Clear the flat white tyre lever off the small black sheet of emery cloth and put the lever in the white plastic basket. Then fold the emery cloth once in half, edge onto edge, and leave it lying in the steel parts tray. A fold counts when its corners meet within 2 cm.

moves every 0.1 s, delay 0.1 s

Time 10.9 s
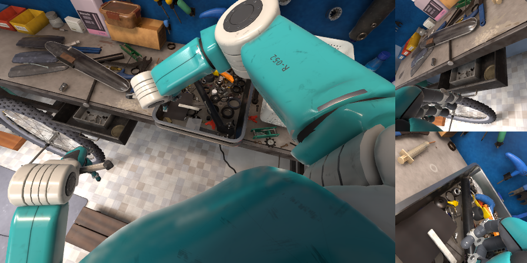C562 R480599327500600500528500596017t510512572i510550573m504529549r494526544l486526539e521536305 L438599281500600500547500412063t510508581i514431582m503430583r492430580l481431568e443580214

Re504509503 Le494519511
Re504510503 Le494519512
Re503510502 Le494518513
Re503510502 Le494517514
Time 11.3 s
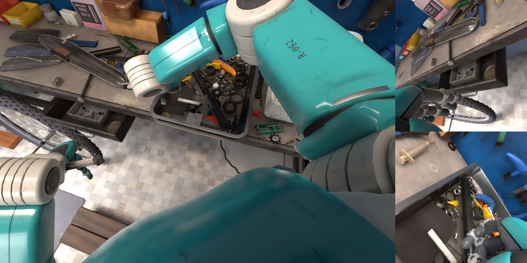C562 R481590327500600500528500596017t510512572i510550573m504529549r494526544l486526539e523530305 L438589280500600500547500412063t510508581i514431582m503430583r492430580l481431568e441579217

Re503510502 Le494517515
Re503510501 Le494517516
Re503510501 Le494516517
R501499499e502510501 L501500499e493515517
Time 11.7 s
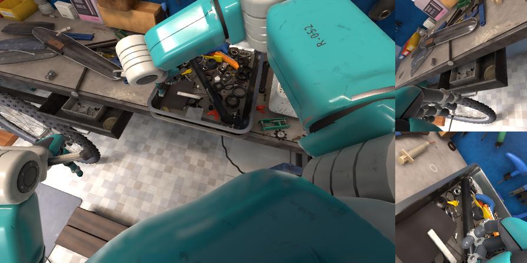C562 R481581326500600500528500596017t510512572i510550573m504529549r494526544l486526539e526525305 L438580280500600500547500412063t510508581i514431582m503430583r492430580l481431568e439578222

Re502511501 L501499500e481507513
Re502511501 L501499499e467495507
Re501511500 L500500498e465490505
R501500498e501511500 Le472493507
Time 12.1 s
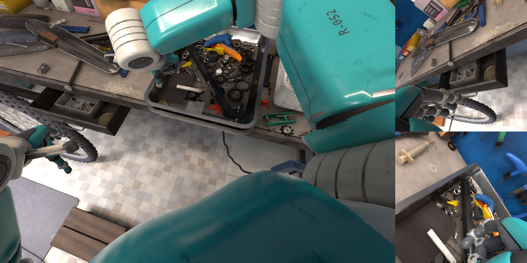C562 R482572325500600500528500596017t510512572i510550573m504529549r494526544l486526539e528521305 L439571279500600500547500412063t510508581i514431582m503430583r492430580l481431568e432571226

Re501512500 Le479496509
Re500511500 L501500499e484496508
Re500509500 Le488496505
R501500499e499508500 Le491496504
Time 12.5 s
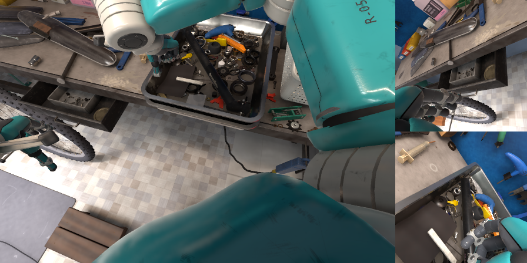C562 R483563324500600500528500596017t510512572i510550573m504529549r494526544l486526539e530516303 L440563277500600500547500412063t510508581i514431582m503430583r492430580l481431568e423560228

Re499507500 Le493497503
Re499506500 Le495498503
hold
Re498503500 L501500499e498500502
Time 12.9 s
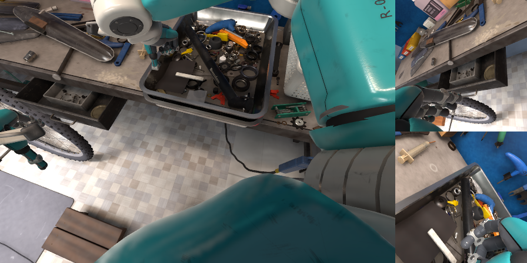C562 R483559323500600500528500596017t510512572i510550573m504529549r494526544l486526539e530514303 L440558277500600500547500412063t510508581i514431582m503430583r492430580l481431568e420554229

Le498500501
hold
hold
R502501500
